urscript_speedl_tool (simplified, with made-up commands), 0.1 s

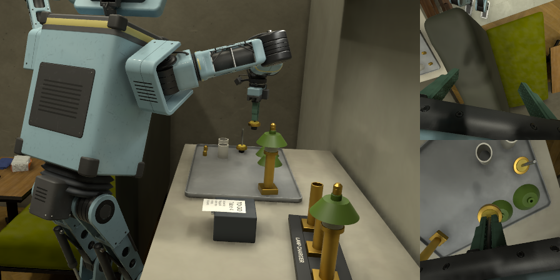R 190 370 1613, 0 100 0, 35 0 94, 7. L -375 170 1794, 0 100 0, -84 0 54, 110. Base. Camera 1382, 1 28 96, 100 -4 0

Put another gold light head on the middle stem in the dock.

right: speedl(in_tool([-0.178, -0.123, -0.037, -0.01, 0.01, 0.37]), a=5)
right: rq_move(254)
left: speedl(in_tool([0.000, 0.000, 0.000, 0.00, 0.00, 0.00]), a=5)
left: rq_move(0)
set_base([0.000, 0.000, 0.00])
